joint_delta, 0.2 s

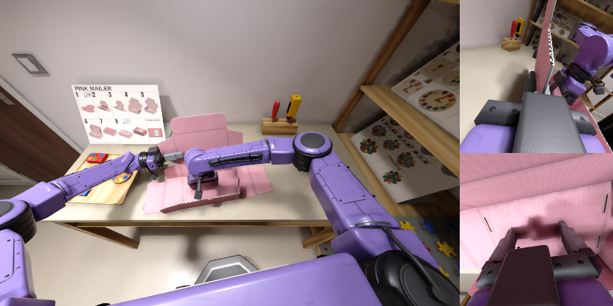R joints 86 12 78 92 -76 -90 108, 468 39 17, 14 0 -99, 2 -100 0, 90. L joints 83 46 65 73 43 -77 -90, 568 121 126, 4 -100 2, -97 -4 22, 7. Torso joints 711. Base. Camera 125 -13 623, 63 -11 -77, -17 -99 0

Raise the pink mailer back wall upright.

R497499498498495504498501 L503523503539485516440494
